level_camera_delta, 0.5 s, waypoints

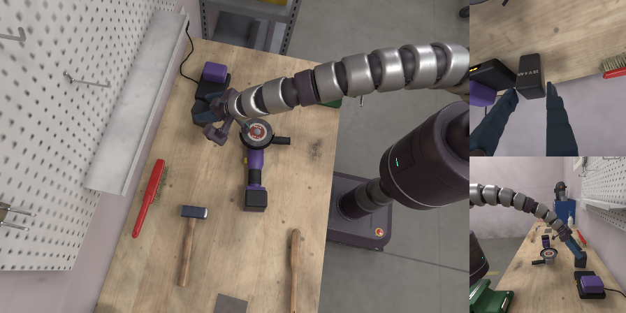R -91 967 514, -58 78 25, -38 0 -92, 73. Camera 1074, 3 94 35, 100 -4 0

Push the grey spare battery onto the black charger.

R486523511500499502499
